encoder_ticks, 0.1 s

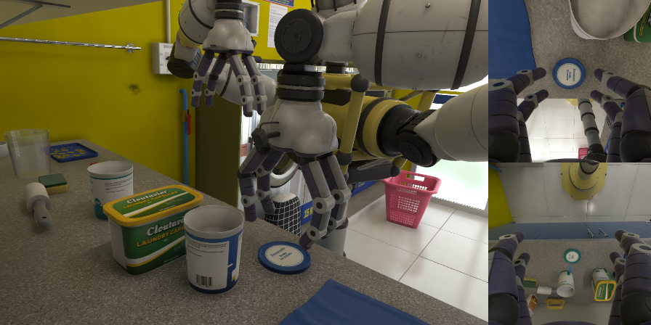R joints 109 11 -64 100 115 -115 -15, 467 1 262, 0 0 -100, -39 92 0, 202, tips 29 -117 235, 29 116 235, -29 116 235, -29 -116 235. L joints -32 117 51 124 -63 88 -15, 499 442 90, 1 0 -100, 39 -92 1, 108, tips 29 67 235, 29 -66 235, -29 -67 235, -29 67 235. Torso joints 505. Camera 818 938 382, -39 -87 -29, -92 40 4
3284,2176,1325,3184,3358,745,1881,202,29,-117,235,29,116,235,-29,116,235,-29,-116,235,1682,3383,2624,3459,1326,3053,1882,108,29,67,235,29,-66,235,-29,-67,235,-29,67,235,505

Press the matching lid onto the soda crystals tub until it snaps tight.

3285,2175,1324,3184,3358,744,1881,202,29,-117,235,29,116,235,-29,116,235,-29,-116,235,1672,3380,2611,3470,1314,3040,1886,108,29,67,235,29,-67,235,-29,-66,235,-29,67,235,505
